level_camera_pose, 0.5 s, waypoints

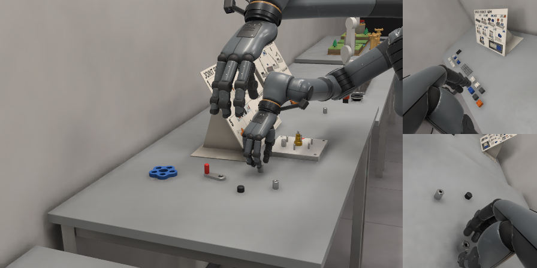R 151 519 1353, 0 100 0, -68 0 -73, 26, tips 16 26 123, 26 69 124, 6 68 125, -13 40 66. L 56 220 870, 0 100 0, 53 0 85, 96, tips 17 13 122, 29 -106 123, 6 -107 125, -18 -107 121. Camera 1373, -1 31 95, 100 3 0
R538630588500600500432500427026t500500500i500500500m500500500r500500500 L514555468500600500553500585096t500500500i500500500m500500500r500500500

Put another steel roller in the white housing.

R537633588500600500432500427013t500507500i500493500m500491500r500500499
